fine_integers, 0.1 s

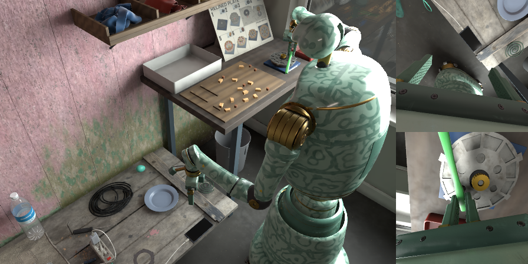R 450 -612 883, 0 1 -100, 95 33 0, 13. L 421 292 630, 0 0 -100, 47 -88 0, 110. Base. Camera -139 991 1746, 46 -60 -66, -80 -61 0
45042,-61190,88329,-18214,-25535,-76,1274,42149,29200,63020,-30476,-7596,28,11000,0,0,0

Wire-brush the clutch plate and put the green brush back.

45063,-60123,90716,-18762,-25147,-91,10,42169,29194,63024,-30474,-7596,27,11000,2,-4,2
